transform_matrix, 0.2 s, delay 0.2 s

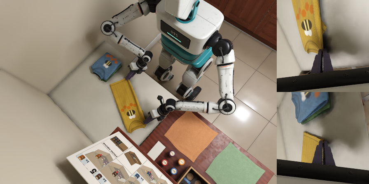R 425 -177 21, 60 -28 -75, -68 31 -66, 4. L 572 143 22, 61 -28 -74, -67 31 -67, 4. Base. Camera 677 374 1348, -16 -30 -94, -69 72 -11
right matrix: -0.415 -0.680 0.605 0.425 -0.910 0.311 -0.275 -0.177 -0.001 -0.664 -0.747 0.021; gripper: 0.004
left matrix: -0.419 -0.674 0.608 0.572 -0.908 0.311 -0.281 0.143 0.001 -0.670 -0.743 0.022; gripper: 0.004
base: 0.000 0.000 0.000

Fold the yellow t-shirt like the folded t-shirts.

right matrix: -0.416 -0.679 0.605 0.429 -0.909 0.311 -0.277 -0.179 0.000 -0.665 -0.747 0.026; gripper: 0.028
left matrix: -0.419 -0.673 0.609 0.576 -0.908 0.312 -0.281 0.141 0.000 -0.670 -0.742 0.026; gripper: 0.025
